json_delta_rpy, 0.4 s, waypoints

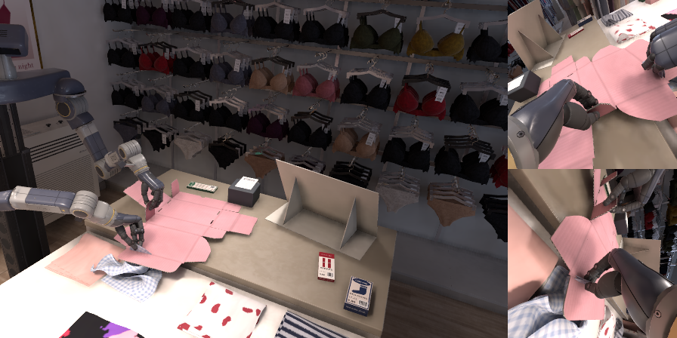R 671 -41 39, 50 2 -87, -3 100 0, 0, tips 14 35 125, 24 48 125, 7 51 127, -10 43 56, -22 42 51. L 577 134 73, 6 -22 -97, -97 -24 0, 0, tips 16 -39 124, 25 -51 125, 6 -51 125, -10 -43 56, -22 -42 51. Base. Camera 1460 -783 820, -40 82 -41, 88 46 7

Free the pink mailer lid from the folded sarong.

{"right": {"position": {"x": 2.3, "y": -4.2, "z": -3.0}, "rotation": {"roll": -0.1, "pitch": -0.1, "yaw": -0.1}, "thumb": {"thumb_x": 5.5, "thumb_y": 34.6, "thumb_z": -16.0}, "index": {"index_x": -4.2, "index_y": -14.1, "index_z": -6.3}, "middle": {"middle_x": -2.9, "middle_y": -16.5, "middle_z": -9.5}, "ring": {"ring_x": -0.3, "ring_y": -0.5, "ring_z": 0.2}, "little": {"little_x": 0.6, "little_y": -0.7, "little_z": 0.2}}, "left": {"position": {"x": -0.1, "y": 1.0, "z": 0.6}, "rotation": {"roll": -0.2, "pitch": 0.1, "yaw": 0.1}, "thumb": {"thumb_x": 2.4, "thumb_y": -26.5, "thumb_z": -13.0}, "index": {"index_x": -4.1, "index_y": 11.3, "index_z": -4.9}, "middle": {"middle_x": -1.4, "middle_y": 14.4, "middle_z": -7.9}, "ring": {"ring_x": -0.1, "ring_y": -0.2, "ring_z": -0.3}, "little": {"little_x": 0.4, "little_y": 0.0, "little_z": 0.0}}, "base": {"forward": -0.2, "left": 0.1, "turn_left": 0.0}}
